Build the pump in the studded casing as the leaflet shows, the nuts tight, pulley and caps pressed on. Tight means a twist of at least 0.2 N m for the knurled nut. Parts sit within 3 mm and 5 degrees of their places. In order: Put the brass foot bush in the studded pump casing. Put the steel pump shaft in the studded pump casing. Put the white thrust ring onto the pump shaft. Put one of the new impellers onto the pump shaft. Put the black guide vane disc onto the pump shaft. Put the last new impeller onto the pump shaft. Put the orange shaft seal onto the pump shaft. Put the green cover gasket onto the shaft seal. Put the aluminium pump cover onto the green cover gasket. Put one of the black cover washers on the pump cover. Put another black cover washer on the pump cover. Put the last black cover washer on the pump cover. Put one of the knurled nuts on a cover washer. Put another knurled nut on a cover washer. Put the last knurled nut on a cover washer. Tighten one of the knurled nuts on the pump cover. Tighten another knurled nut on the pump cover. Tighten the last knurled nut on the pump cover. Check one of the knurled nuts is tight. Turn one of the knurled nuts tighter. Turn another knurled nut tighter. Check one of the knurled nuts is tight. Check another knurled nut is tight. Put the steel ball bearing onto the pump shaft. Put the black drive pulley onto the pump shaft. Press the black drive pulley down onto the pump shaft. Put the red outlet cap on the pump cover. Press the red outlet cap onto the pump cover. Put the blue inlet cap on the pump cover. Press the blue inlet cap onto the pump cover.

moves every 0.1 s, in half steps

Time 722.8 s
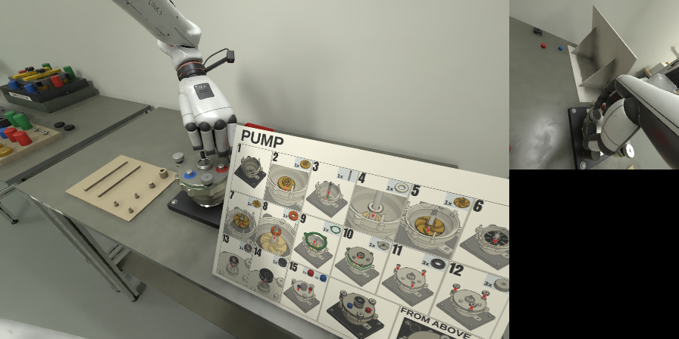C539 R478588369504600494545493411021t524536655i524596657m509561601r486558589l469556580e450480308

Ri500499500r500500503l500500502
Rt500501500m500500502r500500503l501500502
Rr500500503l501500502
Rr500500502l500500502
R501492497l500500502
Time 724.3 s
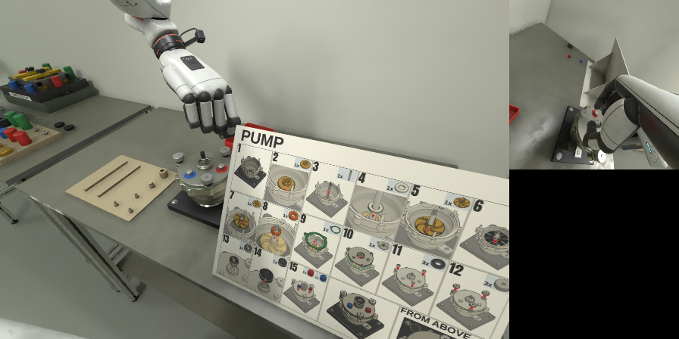C539 R473574371500599488578493438019t524538655i524595657m509561605r486557594l470555585e445472300

R479490486495470503500
R482492482495470503500
R482494478495470503500
R481494476495470503500
R483494475495470503500
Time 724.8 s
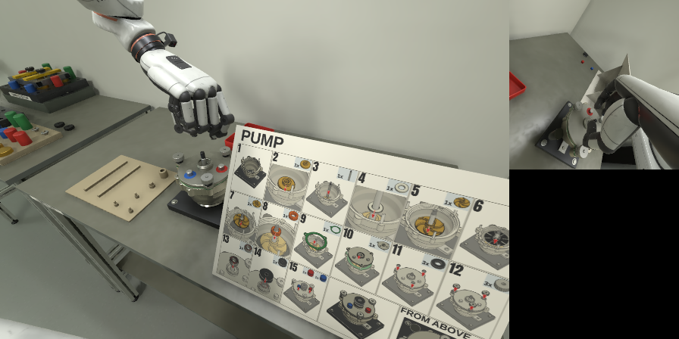C539 R467572365501599483593493465019t524538655i524595657m509561605r486557594l470555585e441466292

R486494473495468503500
R491496473495470503500
R493498472495470503500
R495498473496468500500
R499498471496468500500
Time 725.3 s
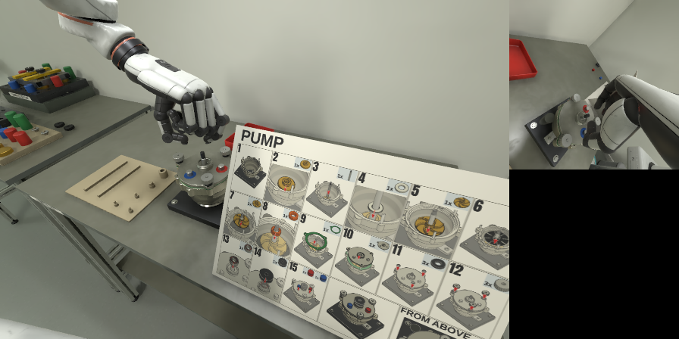C539 R465572358506598479600493495019t524538655i524595657m509561605r486557594l470555585e440460281

R501500468494470501500
R503504467495470498500
R505506466495470498500
R508506467496470500500
R510506468496470500500
